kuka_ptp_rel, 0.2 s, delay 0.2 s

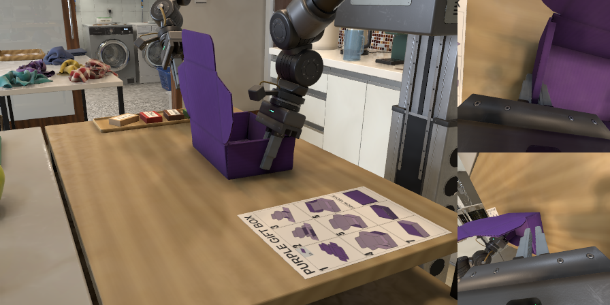R joints 90 39 -110 85 -36 25 -33, 598 -174 143, 6 64 -76, -1 -76 -64, 9. L joints 89 17 -125 105 -54 -29 -7, 523 148 26, 35 0 -94, -2 -100 -1, 9. Torso joints 835. Base. Camera 939 902 351, -38 -86 -33, -91 41 0

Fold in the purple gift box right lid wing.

R: PTP_REL {A1 -0.87, A2 -2.11, A3 0.95, A4 -0.98, A5 0.27, A6 0.18, A7 0.95}
R: GRIP(9.5)
L: PTP_REL {A1 -0.04, A2 -0.12, A3 0.02, A4 -0.29, A5 0.02, A6 0.20, A7 -0.12}
L: GRIP(0.0)
